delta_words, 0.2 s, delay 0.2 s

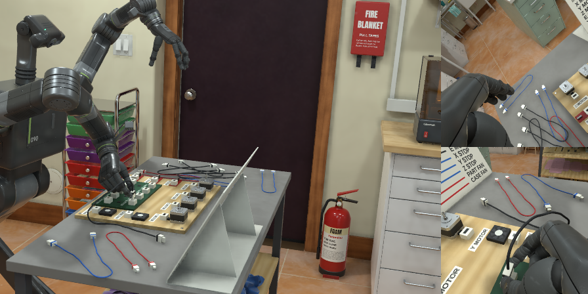R -239 584 1668, 61 78 -14, -19 -3 -98, 5, tips 16 33 124, 16 61 125, 7 45 62, -10 43 56, -22 42 51. L -170 237 2008, 0 100 0, -93 0 37, 96, tips 15 12 123, 21 -106 124, 4 -106 125, -13 -107 122, -28 -104 102. Base. Camera 1498, 1 25 97, 100 -5 0

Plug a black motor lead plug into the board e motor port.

R right 1 down 11 away 1 tipnear 1 cw 1 tipleft 3 close 5t503537481i507464480m500500500r500500500l501500500 L right 0 tipaway 0 B500500500
